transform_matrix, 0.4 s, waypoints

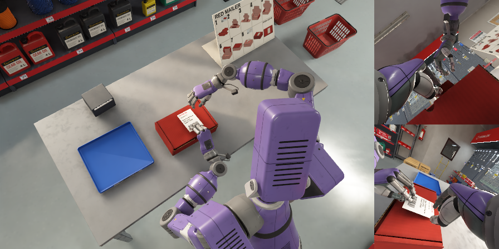R 537 -122 143, -2 27 -96, 30 92 25, 20, tips 15 29 124, 21 64 125, 4 65 125, -12 65 122. L 462 -65 106, 91 -3 -41, -41 15 -90, 0, tips 16 -39 124, 22 -51 126, 4 -50 125, -12 -47 122. Base. Camera 89 331 1235, 32 -29 -90, -58 -81 6
right matrix: -0.952 0.305 -0.015 0.537 0.289 0.918 0.272 -0.122 0.097 0.255 -0.962 0.143; gripper: 0.020; thumb: 0.015 0.029 0.124; index: 0.021 0.064 0.125; middle: 0.004 0.065 0.125; ring: -0.012 0.065 0.122
left matrix: -0.090 -0.406 0.909 0.462 -0.989 0.147 -0.032 -0.065 -0.121 -0.902 -0.415 0.106; gripper: 0.000; thumb: 0.016 -0.039 0.124; index: 0.022 -0.051 0.126; middle: 0.004 -0.050 0.125; ring: -0.012 -0.047 0.122
base: 0.000 0.000 0.000

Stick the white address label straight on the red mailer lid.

right matrix: -0.971 0.241 -0.006 0.548 0.240 0.969 0.058 -0.082 0.020 0.054 -0.998 0.129; gripper: 0.021; thumb: 0.015 0.029 0.125; index: 0.021 0.065 0.126; middle: 0.004 0.066 0.125
left matrix: -0.084 -0.410 0.908 0.463 -0.989 0.144 -0.026 -0.065 -0.120 -0.901 -0.417 0.107; thumb: 0.016 -0.049 0.120; index: 0.021 -0.044 0.123; middle: 0.004 -0.049 0.125; ring: -0.012 -0.047 0.121
